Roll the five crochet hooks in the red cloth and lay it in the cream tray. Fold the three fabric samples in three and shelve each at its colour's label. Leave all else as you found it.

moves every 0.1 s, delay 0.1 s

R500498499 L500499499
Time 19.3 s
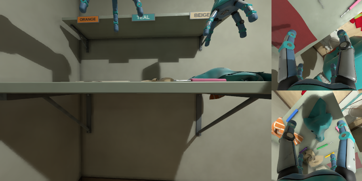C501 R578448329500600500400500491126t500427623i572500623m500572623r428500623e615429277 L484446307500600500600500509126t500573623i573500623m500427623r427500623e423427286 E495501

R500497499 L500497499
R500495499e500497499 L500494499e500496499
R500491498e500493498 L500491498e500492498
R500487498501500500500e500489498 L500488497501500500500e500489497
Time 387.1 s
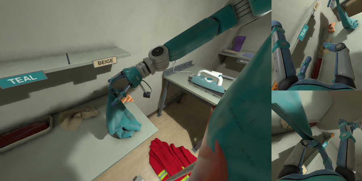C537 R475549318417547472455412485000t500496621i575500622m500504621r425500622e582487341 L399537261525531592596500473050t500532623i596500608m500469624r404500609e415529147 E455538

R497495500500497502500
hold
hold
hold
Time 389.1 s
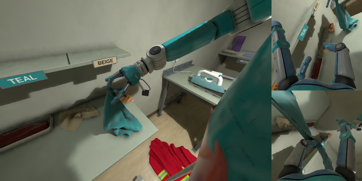C537 R474548318417545468458411484000t500496621i575500622m500504621r425500622e583491339 L399537261525531592596500473050t500532623i596500608m500469624r404500609e415529147 E455538

hold
hold
hold
hold
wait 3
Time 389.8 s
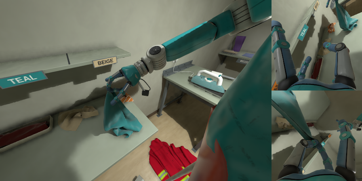C537 R474548318417545468458411484000t500496621i575500622m500504621r425500622e583491339 L399537261525531592596500473050t500532623i596500608m500469624r404500609e415529147 E455538

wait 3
Re502504498
Re505509495
Re506512493
Re506515491
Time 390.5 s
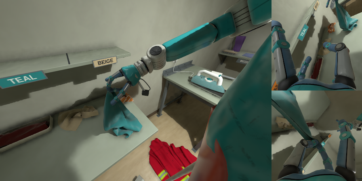C537 R474548318417545468458411484000t500496621i575500622m500504621r425500622e584493338 L399537261525531592596500473050t500532623i596500608m500469624r404500609e415529147 E455538

Re507516490
Re506516490
R499495499501499497500e500506497
R497491499501499495500
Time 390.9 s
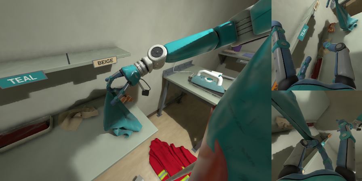C537 R474548318417546468457411484000t500496621i575500622m500504621r425500622e587499334 L399537261525531592596500473050t500532623i596500608m500469624r404500609e415529147 E455538

R494487498503500492500
R493485497504500489500
R492482498504500488500
R492481498504500488500
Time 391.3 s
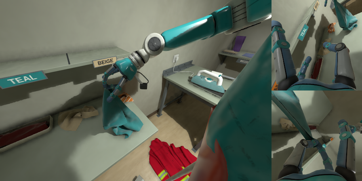C537 R471543317424558469446418479000t500496621i575500622m500504621r425500622e581491340 L399537261525531592596500473050t500532623i596500608m500469624r404500609e415529147 E455538

R492479497505500489500
R491477496504500491500
R489477497503501494500
R489477497502502497500
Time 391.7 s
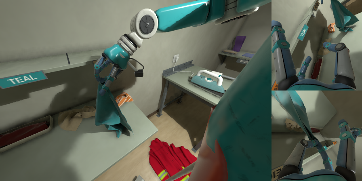C537 R468535316434570474435429475000t500496621i575500622m500504621r425500622e574485344 L399537261525531592596500473050t500532623i596500608m500469624r404500609e415529147 E455538

R490477497501503498500
R490477497500504499500
R491477496500506500500
R491477495500507500500
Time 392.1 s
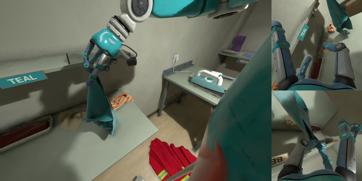C537 R463526315434572478432431477000t500496621i575500622m500504621r425500622e568482346 L399537261525531592596500473050t500532623i596500608m500469624r404500609e415529147 E455538

R491477496500508501500
R490478496500508501500
R490478496500508501500
R490478496499508502500
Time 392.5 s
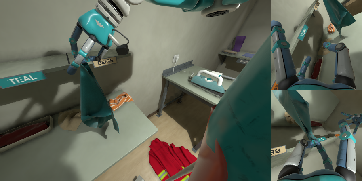C537 R458517314431571486430430486000t500496621i575500622m500504621r425500622e564480347 L399537261525531592596500473050t500532623i596500608m500469624r404500609e415529147 E455538

R491478496499507503500
R491478495500507502500
R491478496500507502500
R490478496500506503500
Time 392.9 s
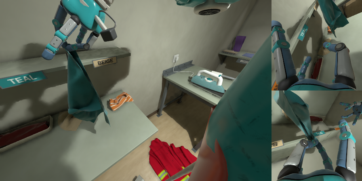C537 R454508313428569493431428494000t500496621i575500622m500504621r425500622e558480347 L399537261525531592596500473050t500532623i596500608m500469624r404500609e415529147 E455538

R491478497500506503500
R491477496500507504500
R491476496500507504500
R491476496500507504500
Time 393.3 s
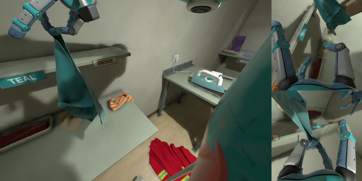C537 R450499311424565501435424501000t500496621i575500622m500504621r425500622e552478348 L399537261525531592596500473050t500532623i596500608m500469624r404500609e415529147 E455538

R491476497500507504500
R491477497501506505500
R492481498501505504500
R495486498500504503500e492493500
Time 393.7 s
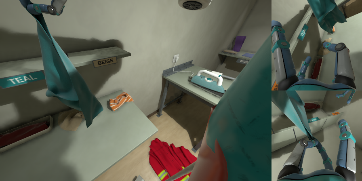C537 R445489310421560508440420506000t500496621i575500622m500504621r425500622e545476347 L399537261525531592596500473050t500532623i596500608m500469624r404500609e415529147 E455538

R498491499
R500496499
hold
hold
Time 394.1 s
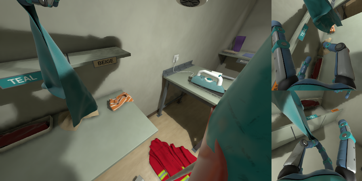C537 R444487310420559510442419508000t500496621i575500622m500504621r425500622e542474347 L399537261525531592596500473050t500532623i596500608m500469624r404500609e415529147 E455538

E503500
E521501
E551503
E584505
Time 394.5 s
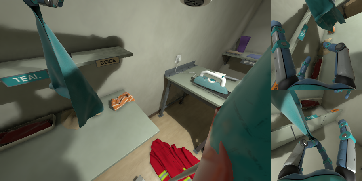C538 R448487313421559514442419511000t500496621i575500622m500504621r425500622e548474345 L401537266529531590595500469050t500532623i596500608m500469624r404500609e412529150 E458538

E606506
E611506
E596505
E564503
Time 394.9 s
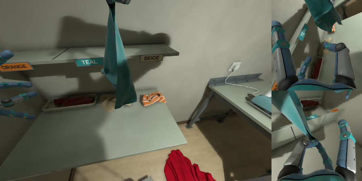C539 R489486327434559546452419534000t500496621i575500622m500504621r425500622e593473314 L426536304565531570573500432050t500532623i596500608m500469624r404500609e387529195 E482540

hold
hold
hold
hold
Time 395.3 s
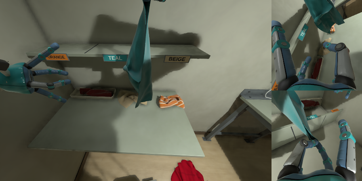C539 R505486327442559556458419541000t500496621i575500622m500504621r425500622e606473298 L439536315575531558561500421050t500532623i596500608m500469624r404500609e383528213 E492540

hold
hold
hold
hold
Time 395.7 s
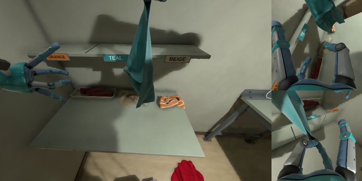C539 R505486327442559556458419542000t500496621i575500622m500504621r425500622e606473298 L440536315575531558561500421050t500532623i596500608m500469624r404500609e383528214 E492540

hold
hold
hold
hold
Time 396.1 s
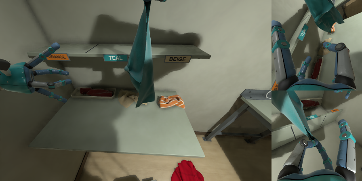C539 R505486327442559556458419542000t500496621i575500622m500504621r425500622e606473298 L440536315575531558561500421050t500532623i596500608m500469624r404500609e383528214 E492540

hold
hold
hold
hold
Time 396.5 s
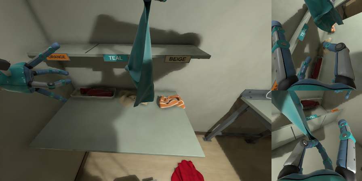C539 R505486327442559556458419542000t500496621i575500622m500504621r425500622e606473298 L440536315575531558561500421050t500532623i596500608m500469624r404500609e383528214 E492540

hold
hold
hold
hold
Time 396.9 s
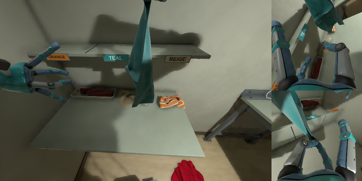C539 R505486327442559556458419542000t500496621i575500622m500504621r425500622e606473298 L440536315575531558561500421050t500532623i596500608m500469624r404500609e383528214 E492540

hold
hold
hold
hold
hold
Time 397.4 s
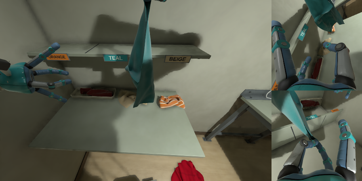C539 R505486327442559556458419542000t500496621i575500622m500504621r425500622e606473298 L440536315575531558561500421050t500532623i596500608m500469624r404500609e383528214 E492540

hold
hold
hold
hold
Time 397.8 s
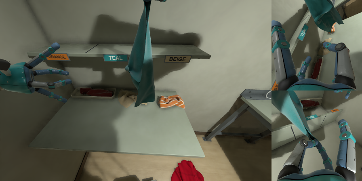C539 R505486327442559556458419542000t500496621i575500622m500504621r425500622e606473298 L440536315575531558561500421050t500532623i596500608m500469624r404500609e383528214 E492540

hold
hold
hold
hold
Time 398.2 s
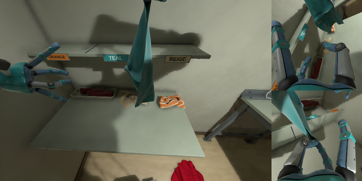C539 R505486327442559556458419542000t500496621i575500622m500504621r425500622e606473298 L440536315575531558561500421050t500532623i596500608m500469624r404500609e383528214 E492540

hold
hold
hold
hold
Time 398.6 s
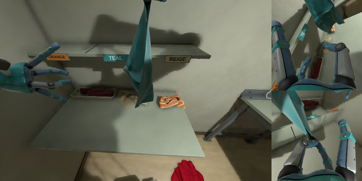C539 R505486327442559556458419542000t500496621i575500622m500504621r425500622e606473298 L440536315575531558561500421050t500532623i596500608m500469624r404500609e383528214 E492540

L502499499503502501500
L505500499507504503500
L507500499511506505500
L509501499513508507500
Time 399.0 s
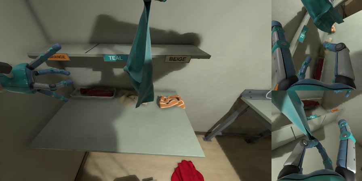C539 R505486327442559556458419542000t500496621i575500622m500504621r425500622e606473298 L441537315577530557558507419050t500532623i596500608m500469624r404500609e384529214 E492540

L510501499515508508500
L510501499516508507500
L509501499515508507500
L509501499515508507500
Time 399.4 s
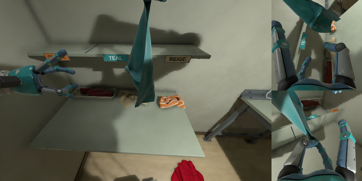C539 R505486327442559556458419542000t500496621i575500622m500504621r425500622e606473298 L445538315580526554545532417050t500532623i596500608m500469624r404500609e387531215 E492540

L509501499516507506500
L509501499516507506500t500499500
L510501499516507506500
L511501499516507506500
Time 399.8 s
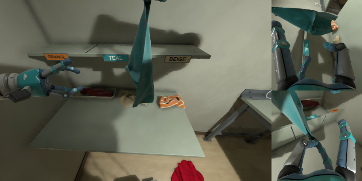C539 R505486327442559556458419542000t500496621i575500622m500504621r425500622e606473298 L449539314584522550532555423049t500531623i596500608m500469624r404500609e391533216 E492540

L511501499517506506500
L510501500517506506500
L510502500517506506500
L510501500517506505500m500501500
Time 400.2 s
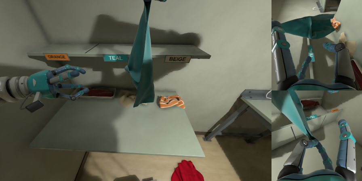C539 R505486327442559556458419542000t500496621i575500622m500504621r425500622e606473298 L454540315587517547519575437049t500531623i596500608m500469624r404500609e395535218 E492540

L510501499517506505500
L510501499517505505500
L510501499517505505500
L510501499518505504500
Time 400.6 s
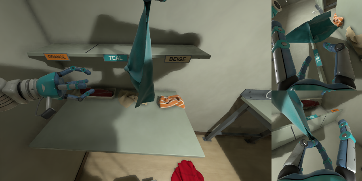C539 R505486327442559556458419542000t500496621i575500622m500504621r425500622e606473298 L458541314589512543508590457048t500531623i596500608m500469624r404500609e400537219 E492540

L510501499518504504500
L511502499518504504500
L510502499518504504500
L510501499518503504500
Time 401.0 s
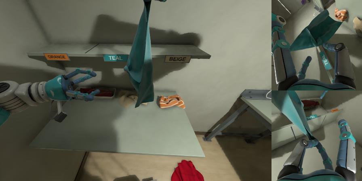C539 R505486327442559556458419542000t500496621i575500622m500504621r425500622e606473298 L463543314592506540501599483048t500531623i596500608m500469624r404500609e405539221 E492540

L510501499518503504500
L510501498518503504500
L510501499518502503500
L510501499518502503500t500499500
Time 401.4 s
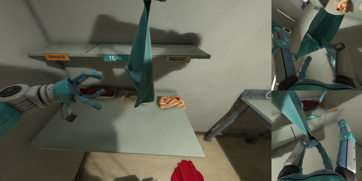C539 R505486327442559556458419542000t500496621i575500622m500504621r425500622e606473298 L467544314593501536495599511048t500531623i596500608m500469624r404500609e410540222 E492540

L510501499518502503500
L510501499518502503500
L510501499518501502500
L509500498519501502500
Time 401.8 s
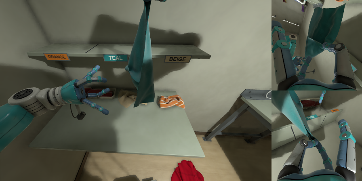C539 R505486327442559556458419542000t500496621i575500622m500504621r425500622e606473298 L472545314594496533491592537047t500530623i596500608m500469624r404500609e415541224 E492540

L510501499519501503500
L510501500519501503500m500501500
L510501500518500502500
L509501499518500501500
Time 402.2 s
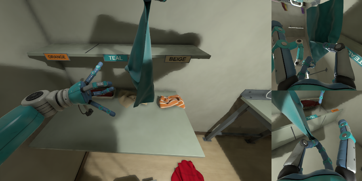C539 R505486327442559556458419542000t500496621i575500622m500504621r425500622e606473298 L476546314595490530489578562047t500530623i596500608m500470624r404500609e420542226 E492540

L509501498519500501500
L510501498518499501500
L508501499515499501500
L506500499511499501500
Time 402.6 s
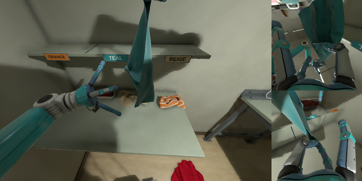C539 R505486327442559556458419542000t500496621i575500622m500504621r425500622e606473298 L480547313595484527487559580046t500530623i596500608m500470624r404500609e425542228 E492540

L503499500
hold
hold
hold
L501498499498499499500t500499500m500501500
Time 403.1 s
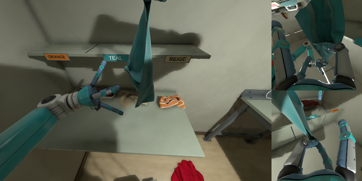C539 R505486327442559556458419542000t500496621i575500622m500504621r425500622e606473298 L481547314595482527486553584046t500530623i596500608m500470624r404500609e427541228 E492540

L502498499495498497500
L504498498491497495500t500494498i499500501m500509497r501500501
L505498498489496493500t500497500i499500500m500503500r500500499
L506499499488496492500t500494498m500509497r501500500
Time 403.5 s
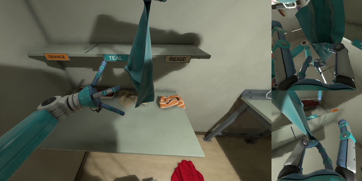C539 R505486327442559556458419542000t500496621i575500622m500504621r425500622e606473298 L482547313593481531486559579043t500528623i596500608m500472623r404500609e428542226 E492540

L506498499488496491500t500488496i497500502m500517493r503500502e507503490
L507497499489496491500t500499500i502500498m500502500r498500498
L508497499489497491500t500494498i502500499m500509497r499500499
L509496499489498489500t500504503i505500496m500492504r495500496
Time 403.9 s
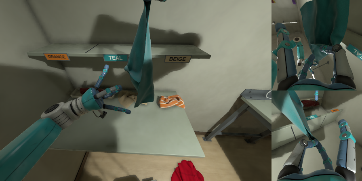C539 R505486327442559556458419542000t500496621i575500622m500504621r425500622e606473298 L484547314588475540490574567020t500518620i591500613m500485619r409500613e432543222 E492540

L511495499490498489500t500498500i503500497m500502500r497500497
L514494499491498490500t500503502i503500497m500494503r496500496
L518493499493498491500t500498499i501500499m500504499r498500498
L520491501496499494500t500502501m500496502r497500497
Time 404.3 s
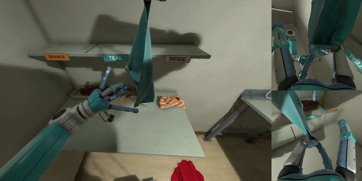C539 R505486327442559556458419542000t500496621i575500622m500504621r425500622e606473298 L489545314582468547501584554024t500520622i595500610m500482621r407500611e438544219 E492540

L520491504i501500499
L518490508e503498508
L516489509500500500500t500501501e498498511
L512491507e499498509
